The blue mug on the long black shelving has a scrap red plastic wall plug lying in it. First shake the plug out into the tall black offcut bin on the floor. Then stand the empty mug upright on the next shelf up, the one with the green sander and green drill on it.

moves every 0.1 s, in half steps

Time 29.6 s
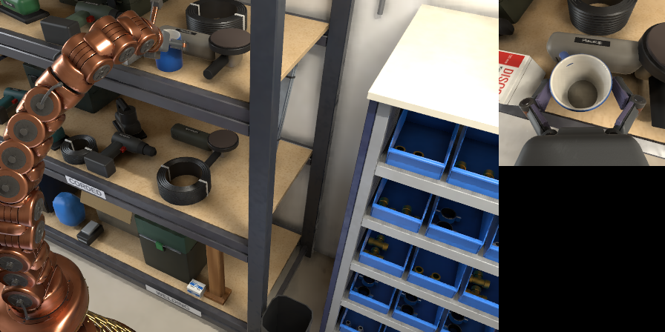C542 R445652547519555581597500477096e390644465

R494480471
R488466452
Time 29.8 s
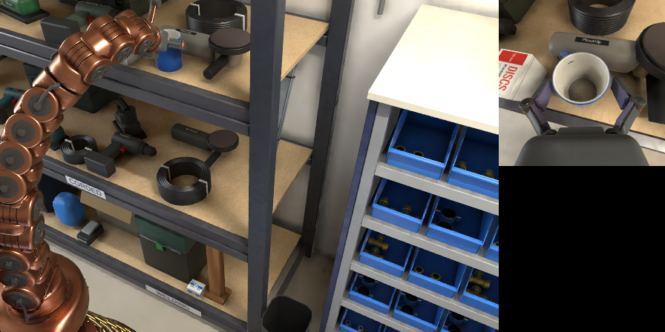C542 R444650544519555581597500477096e389643463

R486458438
R483450425
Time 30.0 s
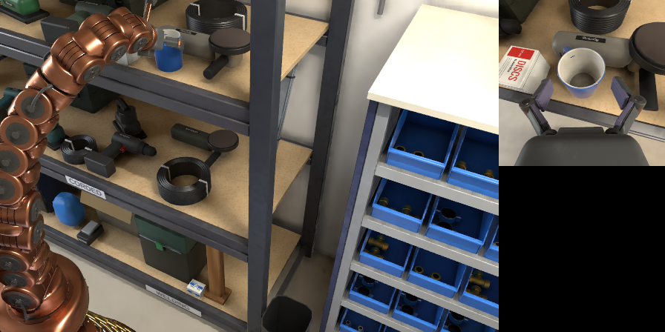C542 R443647539519555581597500477096e388641458

R484448423
R485456431
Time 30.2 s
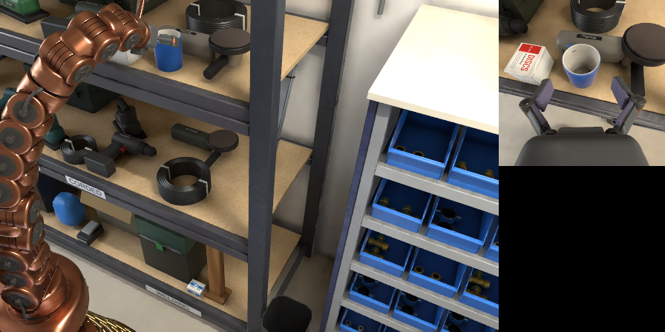C542 R441639529520555582597500477096e387639452

R489466446
R494480471
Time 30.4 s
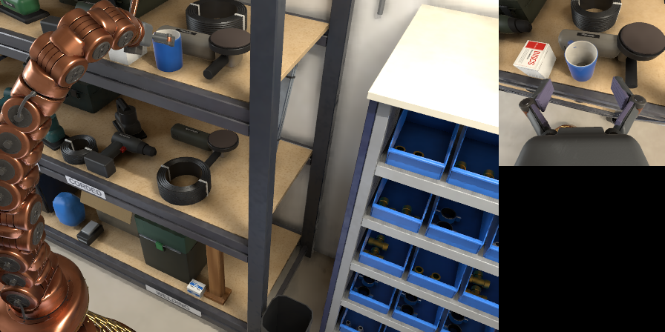C542 R440636524520555581597500477096e388637448

R499494490
hold
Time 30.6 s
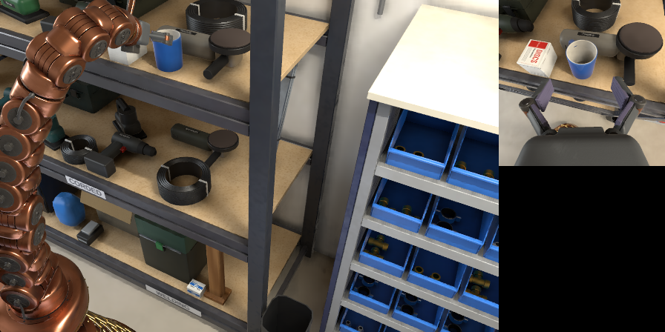C542 R439635522519555581597500477096e388637447

hold
hold
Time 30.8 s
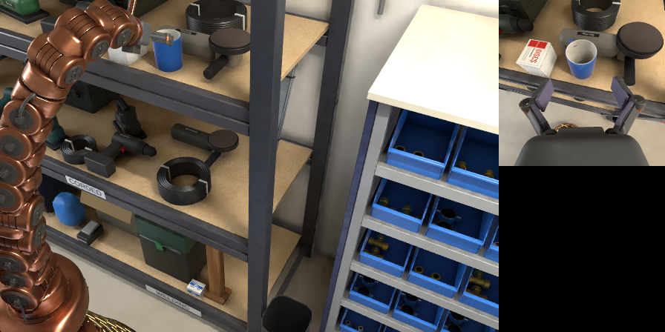C542 R439635522519555581597500477096e389637447

hold
hold
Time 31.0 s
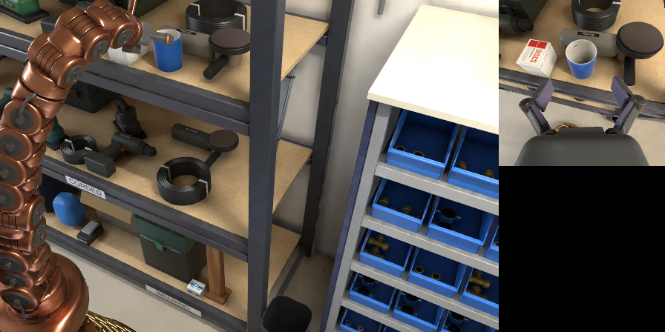C542 R439635522519555581597500477096e389637447

hold
hold
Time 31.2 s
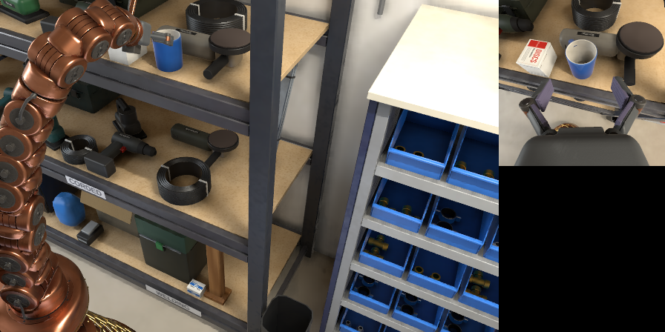C542 R439635522519555581597500477096e389637447

hold
hold
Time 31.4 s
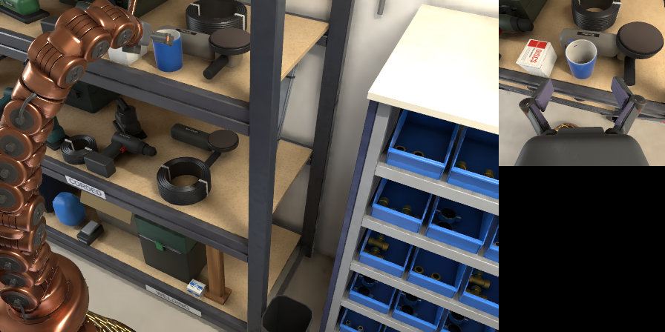C542 R439635522519555581597500477096e389637447

done
